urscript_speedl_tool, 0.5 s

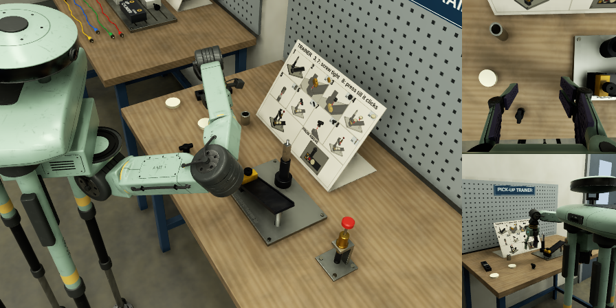R -14 913 1093, 17 98 8, 46 0 -89, 76. Base. Camera 1037, 0 69 73, 100 -1 0

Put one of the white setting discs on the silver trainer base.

speedl(in_tool([0.000, -0.225, 0.054, 0.05, 0.26, -0.19]), a=5)
rq_move(93)
set_base([0.000, 0.000, 0.000])
